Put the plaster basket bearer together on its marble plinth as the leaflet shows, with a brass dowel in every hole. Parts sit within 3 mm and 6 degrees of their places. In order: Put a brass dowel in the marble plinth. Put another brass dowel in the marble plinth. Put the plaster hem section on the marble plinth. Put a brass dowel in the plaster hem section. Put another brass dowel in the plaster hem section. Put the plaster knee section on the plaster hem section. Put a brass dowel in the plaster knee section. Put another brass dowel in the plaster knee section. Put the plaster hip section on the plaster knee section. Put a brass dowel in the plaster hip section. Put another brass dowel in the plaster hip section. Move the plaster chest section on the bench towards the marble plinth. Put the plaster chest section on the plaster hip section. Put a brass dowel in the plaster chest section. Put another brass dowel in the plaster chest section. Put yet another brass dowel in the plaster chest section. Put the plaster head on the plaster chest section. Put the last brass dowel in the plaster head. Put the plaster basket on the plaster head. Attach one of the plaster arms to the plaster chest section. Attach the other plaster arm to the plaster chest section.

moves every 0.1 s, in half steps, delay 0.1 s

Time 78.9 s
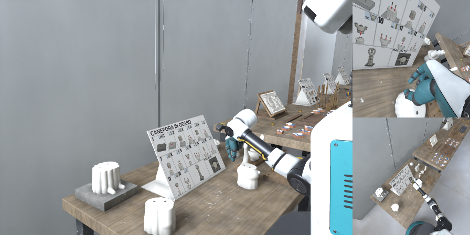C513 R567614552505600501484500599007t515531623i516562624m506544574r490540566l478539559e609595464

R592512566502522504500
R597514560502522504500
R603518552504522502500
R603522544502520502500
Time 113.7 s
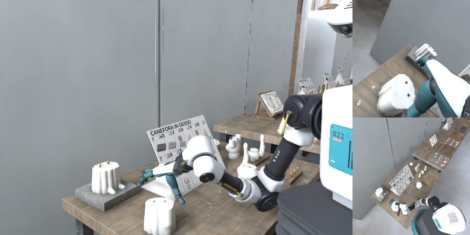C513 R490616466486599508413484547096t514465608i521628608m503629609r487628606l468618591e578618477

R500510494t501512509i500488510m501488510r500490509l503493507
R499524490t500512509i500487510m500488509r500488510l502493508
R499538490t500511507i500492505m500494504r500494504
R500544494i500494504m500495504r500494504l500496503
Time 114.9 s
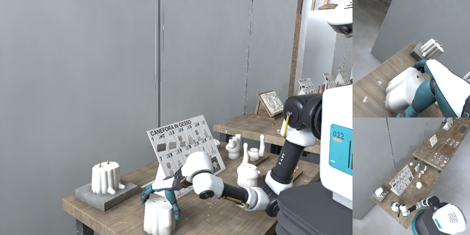C513 R489628465486599508413484547096t515479618i521612620m504614621r487615617l472608599e585621473

Rt500502502i500497502m500496503r500495503l500493505
Rt500503502r500495503
Rt500502502m500496503r500496502l500496502
Rt500503502i500497502m500495502r500495501l500499500
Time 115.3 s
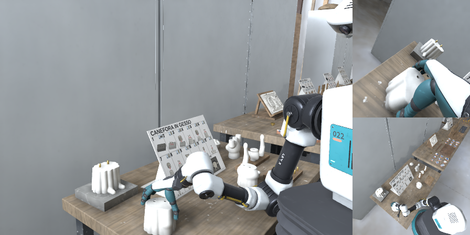C513 R489628465486599508413484547096t515484620i521610622m504610623r488610620l472602603e585621473

Rt500503502i500497502m500495501r500495501l500501500
Rt500499499i500496502m500495500r500494500l500502499
Ri500500499m500494500r500494500
Ri500499500m500494501r500495500
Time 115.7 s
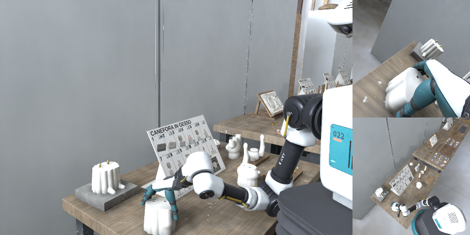C513 R489628465486599508413484547096t515483621i521610623m504605625r488604621l472602604e585621473

Rm500494501r500494500
Rt499499500i500496502m500497501r500500501l500497502
Rt499506501i500490503m500494500
Rt500518505i500484504m500491500r500503500
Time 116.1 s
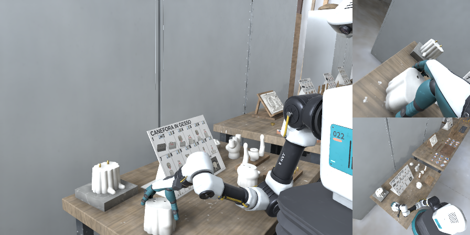C513 R489628465486599508413484547096t516480619i521609623m504601625r488597622l472602603e585621472

Rt501521506
Ri499489503
Rt499520507
Rt499517505i499488503m500490501
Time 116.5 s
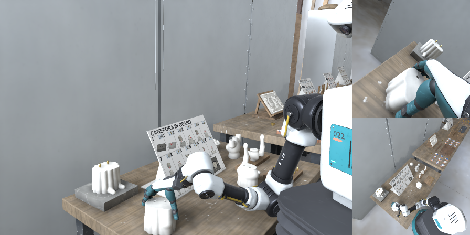C513 R489628465486599508413484547096t517483620i521605624m504601625r488600622l472599605e585621473

Ri500487503
hold
Ri500487503m500489500r500499500
Rt500525505i499474502m500475498r500488500l500491504
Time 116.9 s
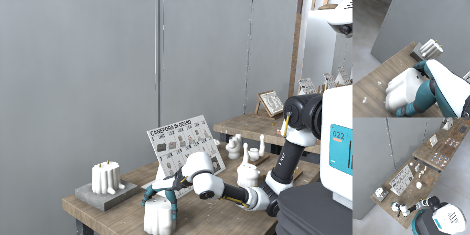C513 R489628465485599508413483547096t516487622i521604624m504600626r488600622l472599605e585621473

R502496498t500530504r500485500l500487504
R500480498
R496464498t498531504i500479502r500497500
R476452499502494498500t495531503r500497500
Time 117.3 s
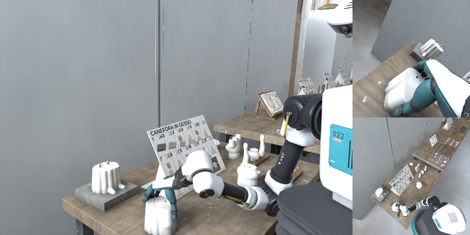C513 R489627465487599508413485547096t519487623i521600624m503597626r487590622l472586609e585621473

R456452501504488496500
R432452506506482492500
R415452511509476491500t495531503m502478498r501497500
R405452516509474491500
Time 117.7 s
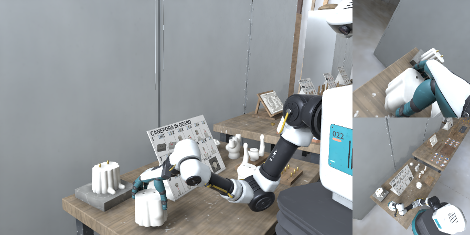C513 R481620466489599509409486540096t518487622i521599624m503597626r487590622l472586609e572617475

R404452522509472491500
R402448526507472490500
R406444528502470492500
R408440530500470494500
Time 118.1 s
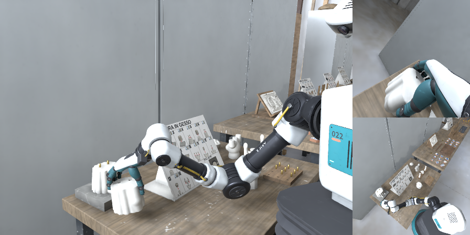C513 R458611471496599513402494518096t517488622i522599624m504598626r488590622l472586609e553607477

R412438535498470494500
R415436539496468496500t496530504i498480502
R421432547494466498500
R430432558492468502500
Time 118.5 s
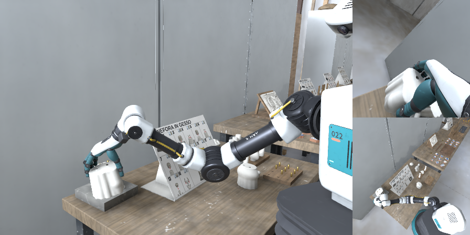C513 R441602477499599511400499499096t516487622i522599624m504597626r488590622l472586609e536592478

R442432569492470504500
R453434579492472507500
R467438582491476509500
R481448583491478511500t498530504i499481502
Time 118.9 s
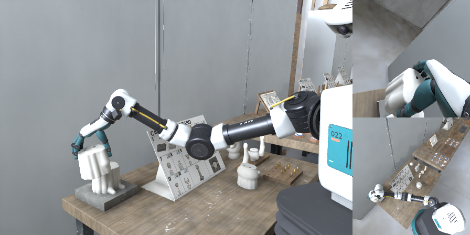C513 R427589493496600503403497475096t515487622i521599624m504597626r487590622l472586609e525573481

R493456578493482514500
R502468568493486514500
R507482557493490512500
R508500539495492510500t500529504i498482502
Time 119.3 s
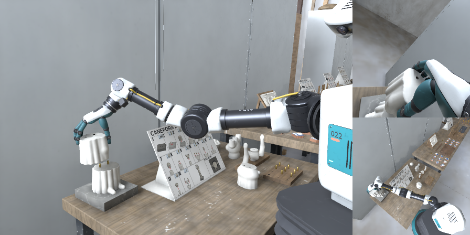C513 R424583508488599496408487464096t515487622i521598624m504597626r487590622l472586609e522557486

R509516517
R510516501
R508506496
hold
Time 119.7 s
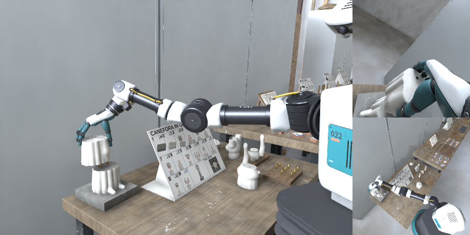C513 R424587512485599494409484462096t516487622i521598624m504597626r487590622l472586609e522552488

hold
hold
R510490495
hold
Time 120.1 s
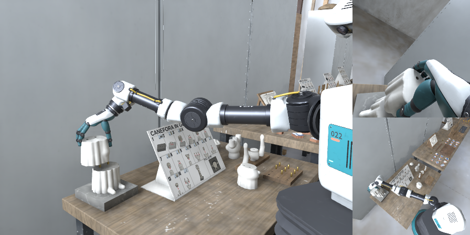C513 R424587513485599494409484462096t516487622i521598624m504597626r487590622l472586609e522551488

R516492501
R529492510500498502500
R541494519498496504500
R547494525498496504500
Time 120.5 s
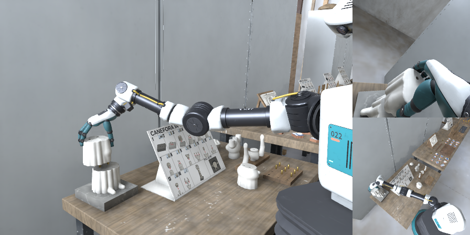C513 R425588513485599494409483461096t516487622i521598624m504597626r487590622l472586609e524556490

R545496525498496504500
R537498518500498502500
R525496512
R516494503
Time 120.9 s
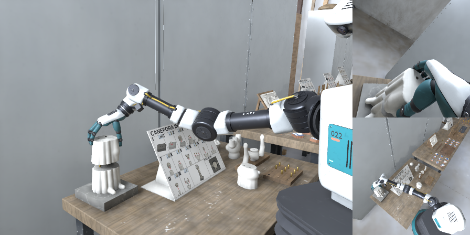C513 R433589519483598492411481459096t516487622i521598624m504597626r487590622l472586609e532563500

Rt499528504r500497501
hold
hold
Rr501498500
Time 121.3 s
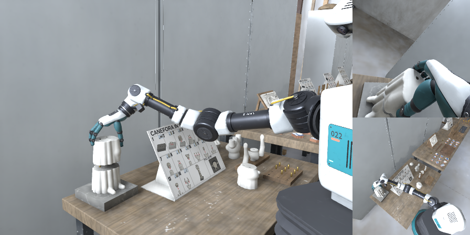C513 R434589519483598492411481459096t516487622i521598624m504597626r487590622l472586609e534564502

hold
R508490498
R510488499
R512488497
Rt498527504
hold
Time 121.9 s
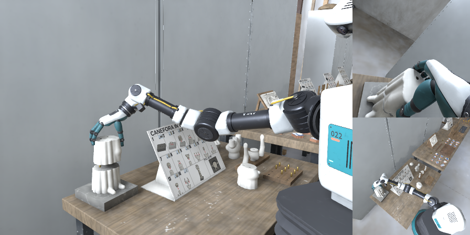C513 R434589519483598492411481459096t516487622i521598624m504597626r487590622l472586609e535564503

hold
R502494498
R500496502
R498496502
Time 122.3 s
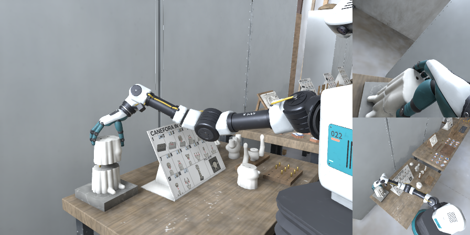C513 R434589519483598492411481460096t516486622i521598624m504597626r487590622l472586609e534564503

R500496500
R502500498
R506502498
R506502496
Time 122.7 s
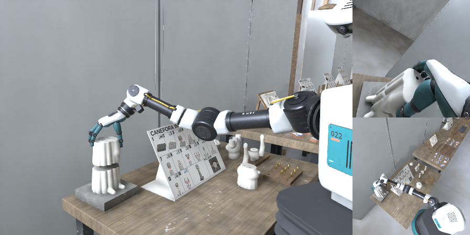C513 R433591520483598492411481459096t516486622i521598624m504597626r487590622l472586609e532563501

R508502496t497526504
R508502494502498502500
R510500495
R510500495
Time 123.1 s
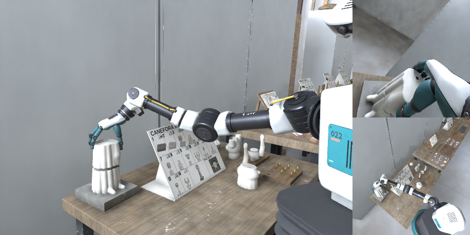C513 R433593520483598492411481459096t516486622i521598624m504597626r487590622l472586609e533564501

R508500496
R508502496
R508502496
R508504496
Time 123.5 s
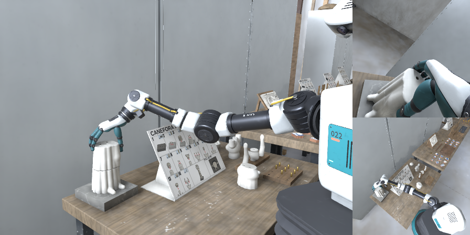C513 R433595520482598493411480459096t516486622i521598624m504597626r487590622l472586609e534566502

hold
R506492496
hold
R506492498
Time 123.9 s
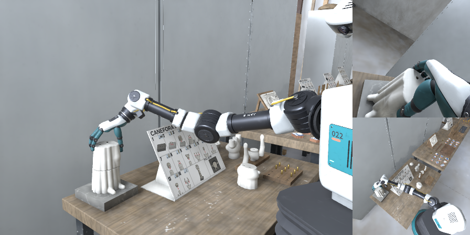C513 R433595519482598493411480459096t515487622i521599624m504597626r487590622l472586609e534565502

hold
hold
hold
R508494496t499515503i499489501m501487499r500499500
Rt500502501i500498501m500498500r500499500
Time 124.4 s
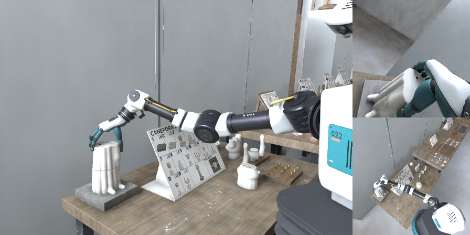C513 R433595520482598492411481459096t515487622i521598624m504597626r487590622l472586609e534565502

R508492498t500498499i500502500m500502500r500502500l500502500
R506492498t500496498i500503500m500503500r500504500l500503500
R506492496t500494496i500507499m500511497r500512500l500510497
R506490496t501490494i500516494m500515495r501519496l500520491
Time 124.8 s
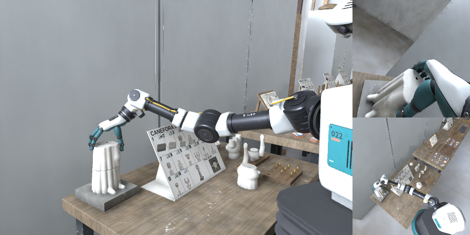C513 R433594520482598493411481459096t515484621i521602624m504600626r487593622l472588609e534565502

R506472498t500496497i500513494r501517496l500518490
R504450498t501501501i500506497r500512495
R504424496t499504502i500499500m501501499
R504408496t500503502l500504497
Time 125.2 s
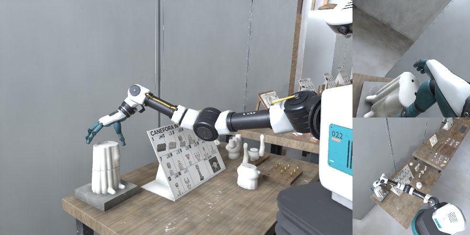C513 R433588520482598493411481459096t516478618i521616619m503615621r488613618l473606601e533563501

R506412496r500501500l500503498
R506428496t502500500
R506458498t500500499l499504498
hold
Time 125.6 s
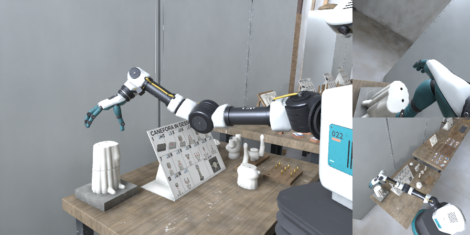C513 R433572519482598493411481459096t516480619i521614619m504614621r487615617l473607600e529556499

Rl499504497
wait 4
R504496496
hold
hold
R504496496
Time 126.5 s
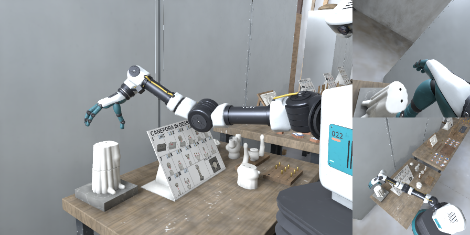C513 R433572520482598493411481459096t515481618i521614619m504614621r487615617l472612597e528554498

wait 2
Rt500500501i500499501m500499500
Rt500501502i499497502m499483502r500492502l500498501
Rt500505503i497495503m500453492r500459500l501478510
Rt500507504i495493503m501439469r502431475l505445503
Rt500506503m502451455r502439454l507432476
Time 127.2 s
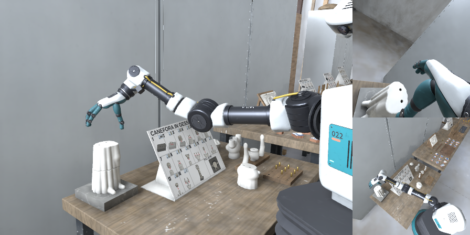C513 R433572519482598493411481459096t515482620i520612621m504594622r487601620l472606600e528554498

Rm502476463r503468455l506452455
Rl503482461
Rl501498484
Rm500499498r500500498l500500495
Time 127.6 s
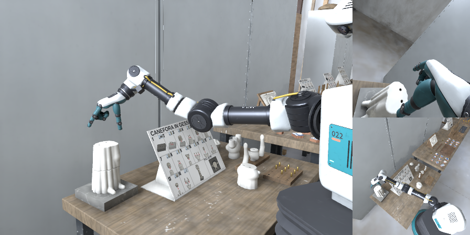C513 R433572519482598493411481459073t515487623i516606623m506544576r490540572l479539565e528554498

Rr500500498
hold
Rr500500498l501500499
Rr500500498
Rr500500498
Rr500500498
Rr500500498
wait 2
R506492498
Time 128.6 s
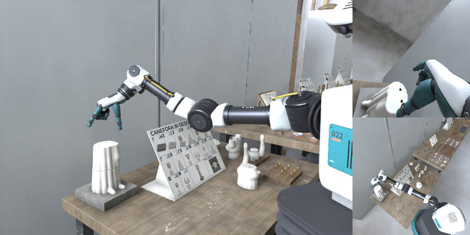C513 R433572519482598493411481459073t515487623i516606623m506543574r490540567l479539560e528554498

R506478498e500480498
R506462498e500458494
R506446496500500502500e498440492
R506442496e497432488
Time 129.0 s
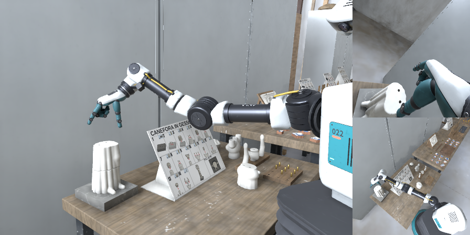C513 R433568520482598493411480459073t515487623i516606623m506543574r490540567l479539560e528551498

R506448496e497436488
R504456496e499438490
R504458496e499438490
R504458498e498438492
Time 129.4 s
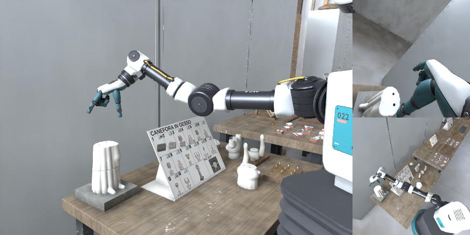C513 R433558520481598492411480459073t515487623i516606623m506543574r490540567l479539560e528539496

R506462496e500442492
R506460496e500438492
R506460496e500436492
R506468496e500444494
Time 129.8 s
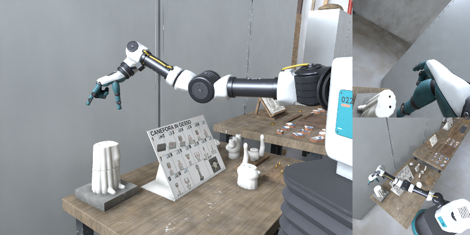C513 R433550520482598492411480459073t515487623i516606623m506543574r490540567l479539560e528527494

Re502466498
R506496496
hold
hold
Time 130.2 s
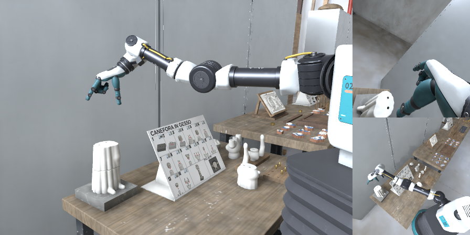C513 R433546519482598492411480458073t515487623i516606623m506543574r490540567l479539560e528520494

R506494496500502500500
hold
hold
hold
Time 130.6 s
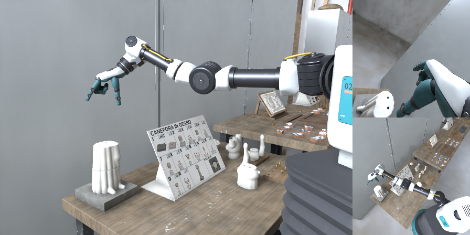C513 R433547520482598493411480459073t515487623i516606623m506543574r490540567l479539560e528521494

hold
B499500499
B495500493
B488501482
B480502470
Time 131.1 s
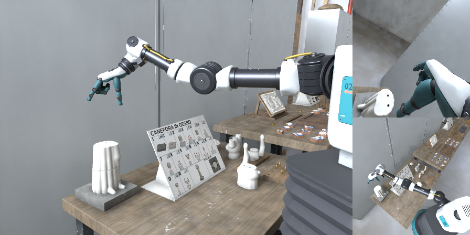C513 R435547522482598493410481461073t515487623i516606623m506543574r490540567l479539560e530521495

B473504458
B466505448
B460505440
B456506433
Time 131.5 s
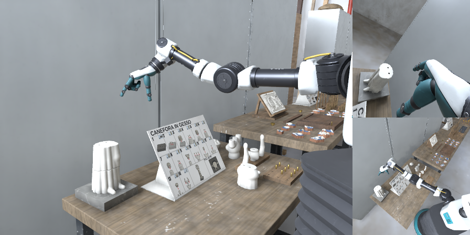C513 R460546546481598495406481471073t515487623i516606623m506543574r490540567l479539560e552521508

B454507428
B452507425
B451507424
B452508425
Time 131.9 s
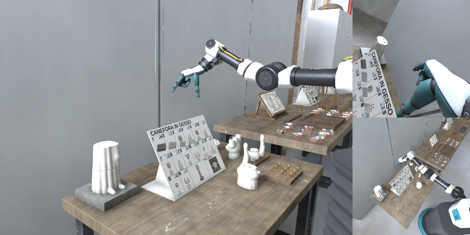C513 R513546581480598499402480492073t515487623i516606623m506543574r490540567l479539560e594521524

R506494492 B454507429
B457506434
B462506442
B468505450
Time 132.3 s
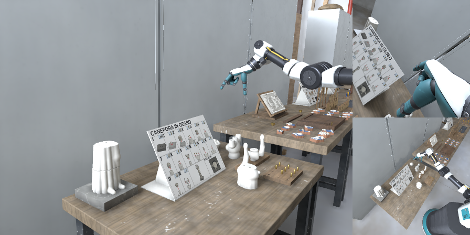C513 R580546606480598504403480516073t515487623i516606623m506543574r490540567l479539560e639520531

B475503461
R496500494500500498500 B482502471
R496502496 B489501483
hold
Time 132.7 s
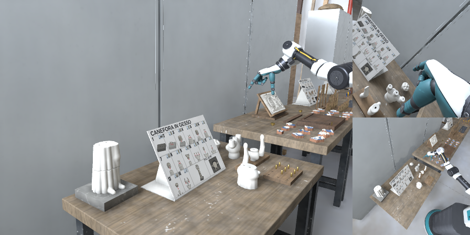C513 R611546611481598506406480526073t515487623i516606623m506543574r490540567l479539560e665520530

hold
hold
hold
hold
